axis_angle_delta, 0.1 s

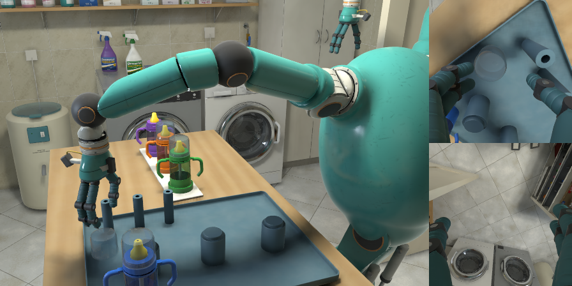R 336 -284 338, 0 0 -100, 0 100 0, 126, tips 0 -75 146, 12 74 147, -12 74 147. L 181 791 101, 0 -1 -100, 55 -84 0, 66, tips 0 42 145, 12 -41 146, -12 -41 146. Base. Camera -595 1083 580, 73 -57 -37, -62 -79 0

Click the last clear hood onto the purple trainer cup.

right position: 0.0 0.0 0.0
left position: -1.1 1.1 -0.8; rotation: 0.47 0.27 0.84 0.7; gripper: 6.7; thumb: 0.0 0.0 0.0; index: 0.0 -0.1 0.0; middle: 0.0 0.0 0.0
base: 0.0 0.0 0.0
